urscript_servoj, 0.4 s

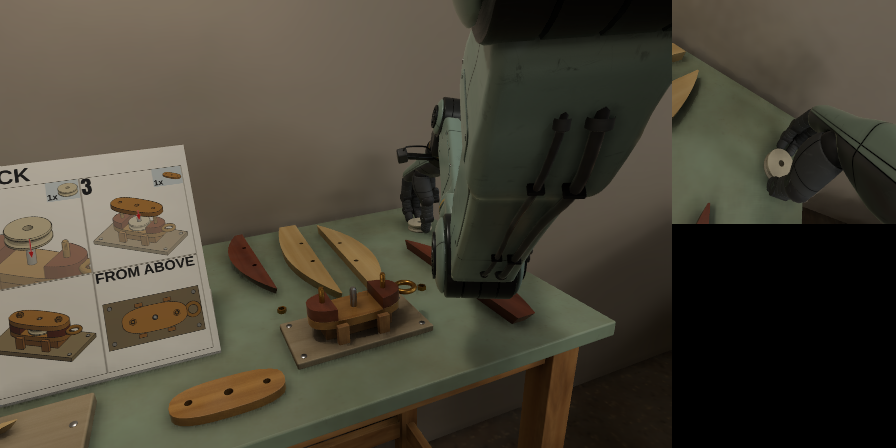R joints 78 38 78 12 -81 -19, 291 -685 23, 0 0 -100, 54 -84 0, 47, tips 19 21 149, 31 87 150, 8 87 151, -13 48 80. Torso joints 570. Base. Camera 105 232 378, 36 -86 -36, -93 -36 -6
servoj([1.3586, 0.6659, 1.3541, 0.2174, -1.4083, -0.3278])
rq_move(151)
set_thumb([0.019, 0.021, 0.149])
set_index([0.031, 0.087, 0.150])
set_middle([0.008, 0.087, 0.151])
set_ring([-0.013, 0.048, 0.080])
set_torso([0.570])
set_base([0.000, 0.000, 0.0000])

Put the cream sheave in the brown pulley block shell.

servoj([1.3586, 0.6666, 1.3542, 0.2174, -1.4092, -0.3276])
rq_move(187)
set_thumb([0.020, 0.029, 0.147])
set_index([0.030, 0.082, 0.150])
set_middle([0.008, 0.081, 0.149])
set_ring([-0.013, 0.049, 0.078])
set_base([0.000, 0.000, -0.0001])
